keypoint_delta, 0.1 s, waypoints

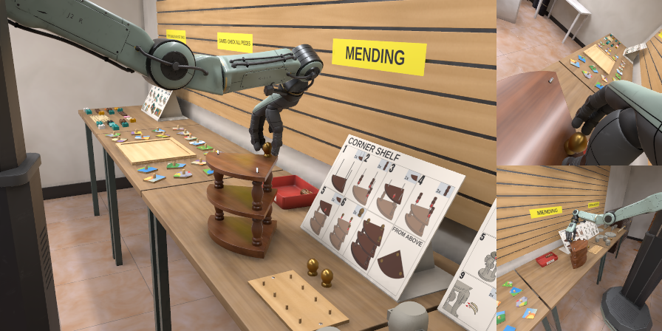R 52 327 1270, 0 100 0, -54 0 84, 45, tips 19 24 149, 30 88 150, 8 88 150, -14 48 80. Base. Camera 576, 0 29 96, 100 0 0

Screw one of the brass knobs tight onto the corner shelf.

R501498500490500516511501485t500510500i500489500m500489500r500500500 B499500500
